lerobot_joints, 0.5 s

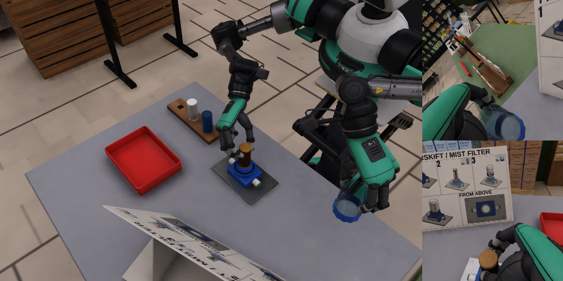R joints 67 42 -58 118 -131 62 -97, 519 17 114, 0 64 -77, 100 0 0, 25, tips 15 26 124, 24 66 125, 6 66 125, -10 43 55, -22 42 51. L joints 152 51 -128 110 90 -108 124, 470 309 213, 0 0 -100, -17 -99 0, 47, tips 15 -13 124, 24 -75 125, 6 -74 125, -10 -43 56, -22 -42 50. Torso joints 205. Base. Camera 904 468 809, -36 -57 -74, -82 57 -5
{"right_j1.pos": 67.3, "right_j2.pos": 41.6, "right_j3.pos": -57.5, "right_j4.pos": 118.2, "right_j5.pos": -130.7, "right_j6.pos": 61.8, "right_j7.pos": -97.3, "right_grip.pos": 26, "right_thumb_x.pos": 15.5, "right_thumb_y.pos": 26.2, "right_thumb_z.pos": 123.9, "right_index_x.pos": 24.2, "right_index_y.pos": 65.6, "right_index_z.pos": 125.2, "right_middle_x.pos": 6.2, "right_middle_y.pos": 66.4, "right_middle_z.pos": 124.8, "right_ring_x.pos": -10.0, "right_ring_y.pos": 43.2, "right_ring_z.pos": 55.5, "right_little_x.pos": -21.8, "right_little_y.pos": 41.6, "right_little_z.pos": 51.0, "left_j1.pos": 151.8, "left_j2.pos": 51.1, "left_j3.pos": -127.8, "left_j4.pos": 110.5, "left_j5.pos": 90.1, "left_j6.pos": -108.2, "left_j7.pos": 123.8, "left_grip.pos": 49, "left_thumb_x.pos": 14.6, "left_thumb_y.pos": -12.7, "left_thumb_z.pos": 124.2, "left_index_x.pos": 23.8, "left_index_y.pos": -75.3, "left_index_z.pos": 125.4, "left_middle_x.pos": 6.5, "left_middle_y.pos": -74.1, "left_middle_z.pos": 125.3, "left_ring_x.pos": -10.0, "left_ring_y.pos": -43.2, "left_ring_z.pos": 55.7, "left_little_x.pos": -21.8, "left_little_y.pos": -41.7, "left_little_z.pos": 50.2, "t1.pos": 205.0, "forward.pos": 0.0, "left.pos": 0.0, "turn_left.pos": 0.0}

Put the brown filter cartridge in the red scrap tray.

{"right_j1.pos": 68.1, "right_j2.pos": 41.5, "right_j3.pos": -57.1, "right_j4.pos": 118.3, "right_j5.pos": -130.0, "right_j6.pos": 62.4, "right_j7.pos": -97.3, "right_grip.pos": 10, "right_thumb_x.pos": 20.1, "right_thumb_y.pos": 66.7, "right_thumb_z.pos": 104.4, "right_index_x.pos": 20.6, "right_index_y.pos": 43.0, "right_index_z.pos": 116.1, "right_middle_x.pos": 5.2, "right_middle_y.pos": 44.5, "right_middle_z.pos": 114.8, "right_ring_x.pos": -10.1, "right_ring_y.pos": 43.6, "right_ring_z.pos": 55.3, "right_little_x.pos": -21.4, "right_little_y.pos": 41.5, "right_little_z.pos": 51.0, "left_j1.pos": 151.8, "left_j2.pos": 51.1, "left_j3.pos": -127.8, "left_j4.pos": 110.5, "left_j5.pos": 90.1, "left_j6.pos": -108.3, "left_j7.pos": 123.8, "left_grip.pos": 34, "left_thumb_x.pos": 18.5, "left_thumb_y.pos": -58.6, "left_thumb_z.pos": 109.2, "left_index_x.pos": 20.9, "left_index_y.pos": -51.0, "left_index_z.pos": 119.0, "left_middle_x.pos": 5.9, "left_middle_y.pos": -52.1, "left_middle_z.pos": 117.0, "left_ring_x.pos": -10.1, "left_ring_y.pos": -43.3, "left_ring_z.pos": 55.6, "left_little_x.pos": -22.1, "left_little_y.pos": -41.7, "left_little_z.pos": 49.9, "t1.pos": 205.0, "forward.pos": -0.1, "left.pos": 0.0, "turn_left.pos": 0.0}
